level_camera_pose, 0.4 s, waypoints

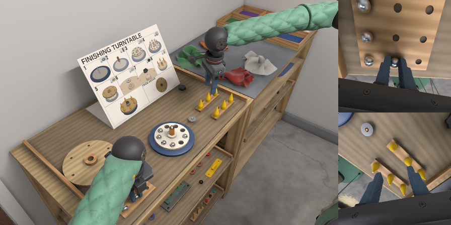R 169 628 856, 0 100 0, -28 0 96, 48. L -103 728 423, 0 100 0, 76 0 65, 17. Camera 761, 0 67 74, 100 0 0
R542657464500600500472500596048 L474682356500600500576500565017

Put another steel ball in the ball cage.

L479674365500600500576500565000
